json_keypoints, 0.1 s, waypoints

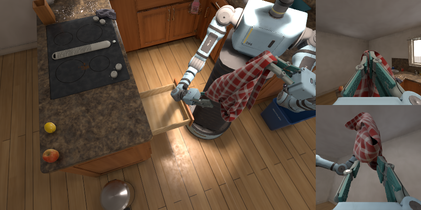R 462 -107 1244, 13 76 64, 99 -17 0, 46. L 467 -3 1556, 8 -94 34, -100 -9 0, 3. Camera 923 -159 1970, -39 -20 -90, -45 89 0
{"right": {"points": [445.9, -198.5, 1167.5, 429.0, -101.6, 1243.8, 494.4, -112.9, 1243.8]}, "left": {"points": [456.8, 109.4, 1515.3, 455.2, -4.0, 1556.2, 478.5, -1.9, 1556.3]}}

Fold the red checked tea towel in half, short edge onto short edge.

{"right": {"points": [446.4, -188.3, 1179.0, 429.7, -91.4, 1255.4, 495.0, -103.1, 1255.8]}, "left": {"points": [457.0, 109.3, 1515.1, 456.9, -3.9, 1556.1, 476.9, -2.1, 1556.2]}}
